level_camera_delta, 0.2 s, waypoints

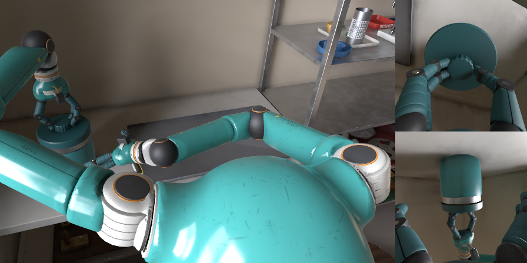R -270 600 693, -84 35 41, -44 0 -90, 126, tips 0 -101 126, 12 103 128, -12 103 128. L -384 540 749, 1 100 0, -82 1 -58, 37, tips 0 27 145, 12 -27 146, -12 -27 146. Base. Camera 1534, 1 60 80, 100 -2 0

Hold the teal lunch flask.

Rt500499500i500500500m500500500 L500504500500500500485t500469487i500525491m500525491 B500500500
